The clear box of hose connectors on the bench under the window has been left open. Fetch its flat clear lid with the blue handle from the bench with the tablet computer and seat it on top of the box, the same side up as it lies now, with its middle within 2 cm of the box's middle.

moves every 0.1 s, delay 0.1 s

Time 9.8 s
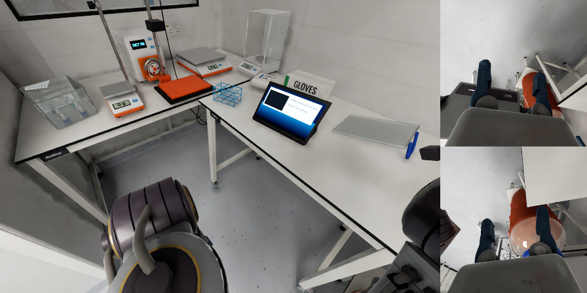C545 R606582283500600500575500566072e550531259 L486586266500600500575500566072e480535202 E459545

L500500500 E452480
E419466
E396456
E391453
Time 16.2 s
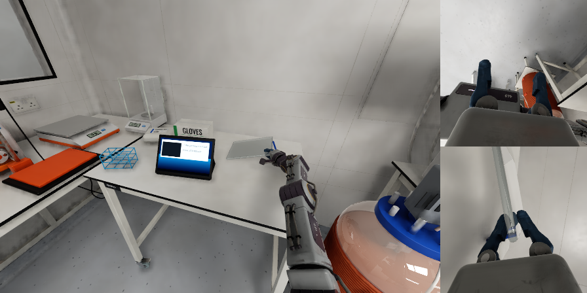C530 R563620444472522593471405514011e557593338 L468592249500600500524500597072e499541192 E424530

hold
hold
R500489500501500500500
R500478499502500501500
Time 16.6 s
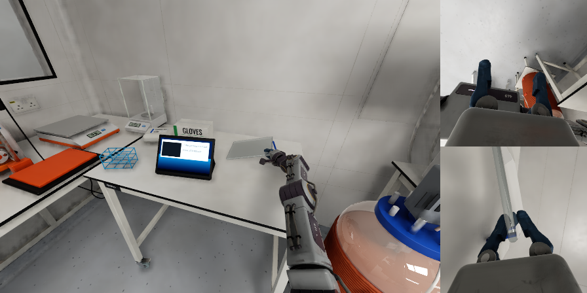C530 R563620444472523593471405514011e557592338 L468592249500600500524500597072e499541192 E424530

R500467496
R501462492503501502500
R503458481503503503500
R505455469504505505500
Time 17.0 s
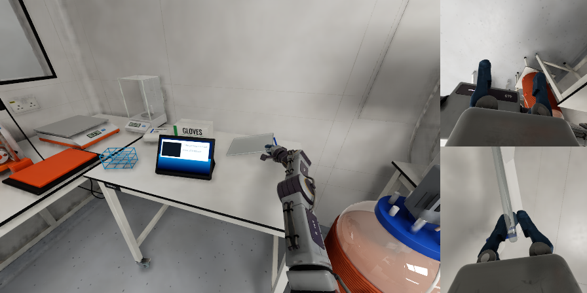C530 R563610442472520594472405512011e552583337 L468592249500600500524500597072e499541192 E424530

R506453458504506506500
R506452453504507507500
R507452451503507507500
R507451451503508507500
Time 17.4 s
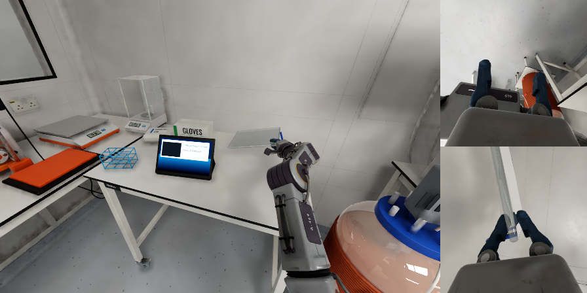C530 R565595429478515596479403510011e540566331 L468592249500600500524500597072e499541192 E424530

R507451450503508507500
R507451450504508507500
R506451450504507508500
R507452451504507508500
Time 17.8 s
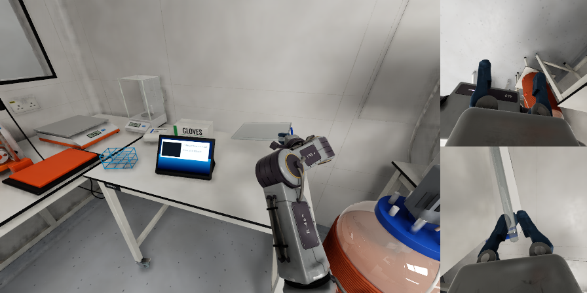C530 R568579412486511598487401509011e531556322 L468592249500600500524500597072e499541192 E424530

R506454453504507507500e485474467
R507457456503507506500e487477468
R505462461503506506500e489480470
R505468467503505505500e493483472
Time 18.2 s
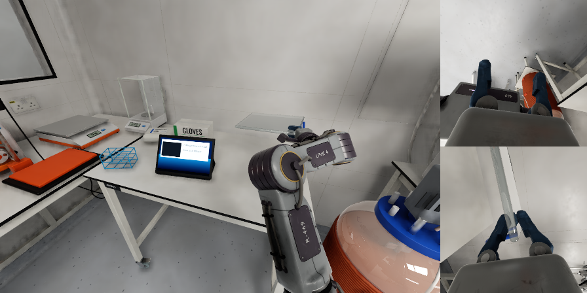C530 R570565397493507600495400506011e526548312 L468592249500600500524500597072e500541192 E424530

R504475475503504504500e495486477
R503482482e497491483
R502489489
hold
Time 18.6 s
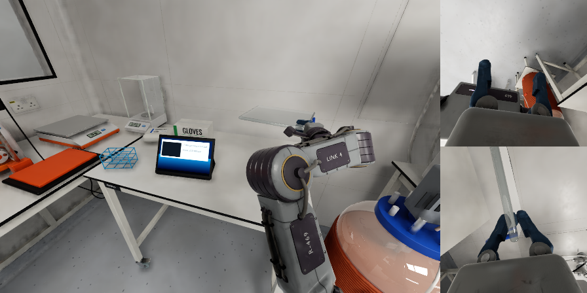C530 R571557389497504600499400504011e525544306 L468592249500600500524500597072e499541192 E424530

hold
R500499500501500501500
hold
hold
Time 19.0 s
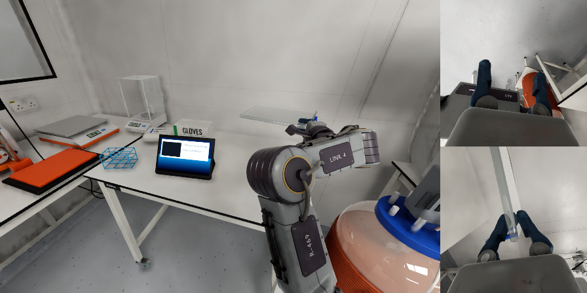C530 R571556388497504600500400504011e525544305 L468592249500600500524500597072e500541192 E424530

hold
B500500503
B502501512
B504503525
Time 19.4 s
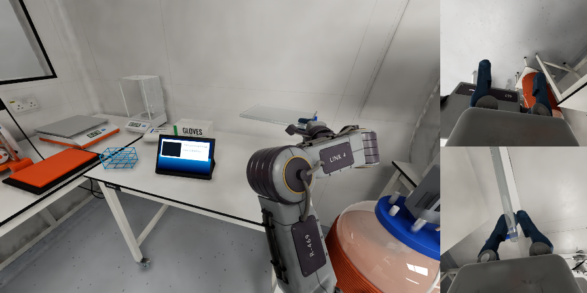C530 R571556388497504600500400504011e524544305 L468592249500600500524500597072e499541192 E424530

B507504539
B509505551
B511506561
B512508569
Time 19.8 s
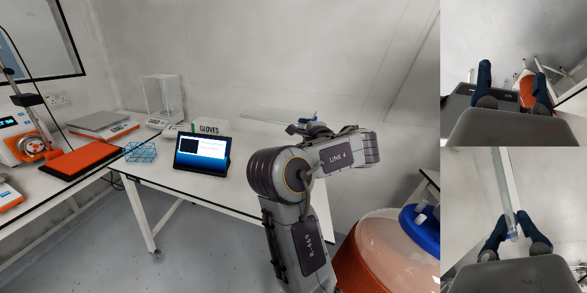C530 R571556388497504600500400504011e522544305 L468592249500600500524500597072e499541191 E424530

B513508574
B513508577
B513508577
B513508575
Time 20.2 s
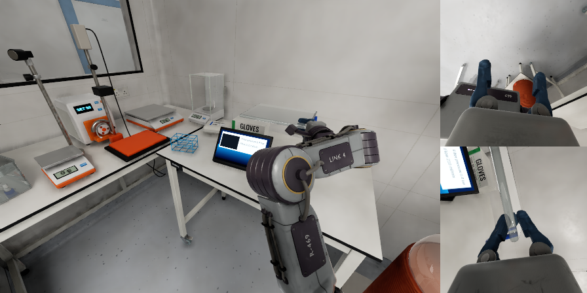C530 R571556388497504600500400504011e522544305 L468592249500600500524500597072e499541191 E424530

R500500499 B512508570
B511507563
B509506553
B507504542
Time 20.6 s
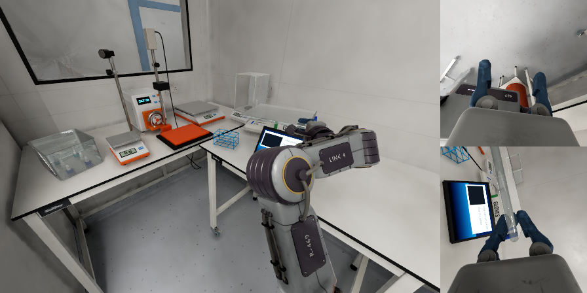C530 R571556388497504600500400504011e523544305 L468592249500600500524500597072e499541191 E424530

B505503530
B503501516
B502498507
B504492509
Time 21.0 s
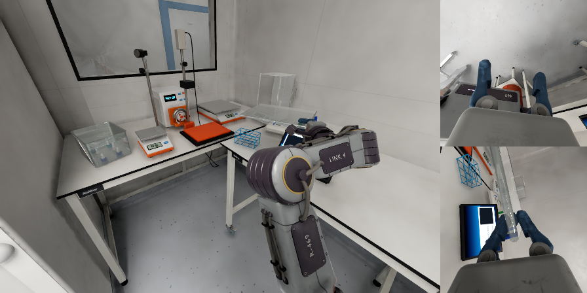C530 R571556388497504600500400504011e525544306 L468592249500600500524500597072e500541193 E424530

B508483520
B513473532
B517464543
B521456552
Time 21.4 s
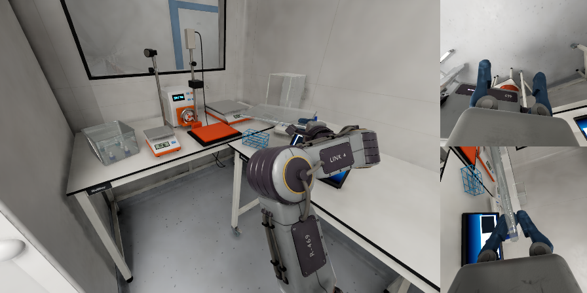C530 R571556388497504600500400504011e523544308 L468592249500600500524500597072e499541194 E424530

B524450560
B528445566
B530442570
B531439573
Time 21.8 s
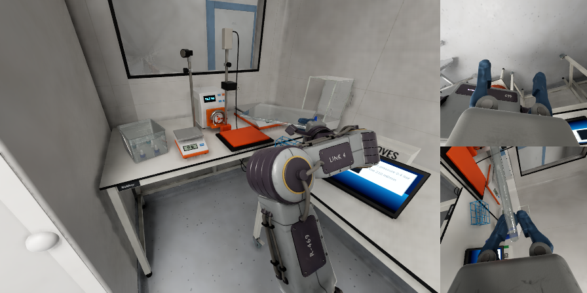C530 R571556388497504600500400504011e522544308 L468592249500600500524500597072e499541195 E424530

B532438575
B533439575
B532441572
B529444568
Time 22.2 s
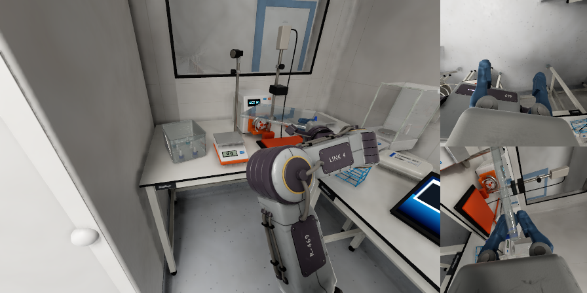C530 R571556388497504600500400504011e522544308 L468592249500600500524500597072e499541195 E424530

B526448563
B523454556
B519461548
B515469538
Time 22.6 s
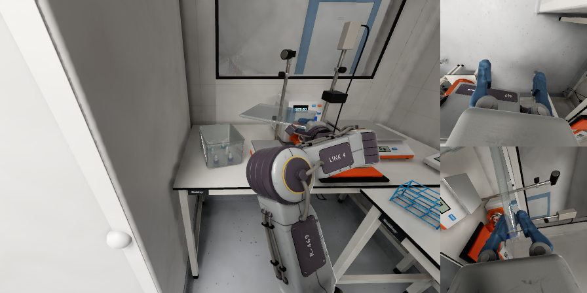C530 R571556388497504600500400504011e523544307 L468592249500600500524500597072e500541193 E424530

B511477527
B506486516
hold
hold
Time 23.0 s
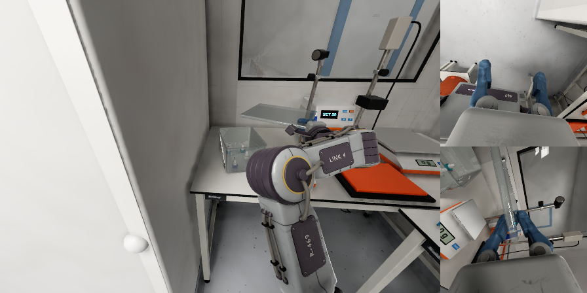C530 R571556388497504600500400504011e525544305 L468592249500600500524500597072e500541192 E424530

hold
hold
hold
hold
